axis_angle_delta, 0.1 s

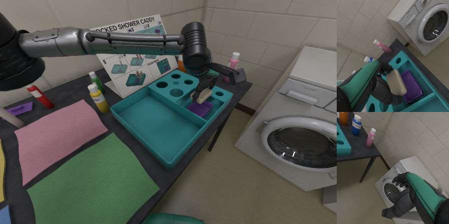R 407 -461 193, 0 0 -100, 99 -17 0, 82, tips 15 -2 124, 21 95 125, 3 95 125, -13 95 121, -27 96 106. L 546 -74 109, 12 9 -99, -78 63 -4, 75, tips 15 -2 124, 21 -92 126, 4 -92 125, -12 -92 122, -27 -90 109. Base. Head 6 34. Camera 183 8 391, 68 8 -73, 10 -100 -2

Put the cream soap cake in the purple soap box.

right position: 0.0 0.0 0.0; gripper: 8.2; thumb: 0.0 0.0 0.0; index: 0.0 0.1 0.0; middle: 0.0 -0.1 0.0; ring: 0.0 0.0 0.0; little: 0.0 0.0 0.0
left position: -0.6 -0.8 -1.5; rotation: -0.83 0.21 -0.52 0.1; gripper: 6.0; thumb: 0.0 -2.0 -0.1; index: 0.0 1.1 0.1; middle: 0.0 0.6 0.0; ring: 0.0 0.3 0.0; little: 0.0 0.0 0.0
base: 0.0 0.0 0.0
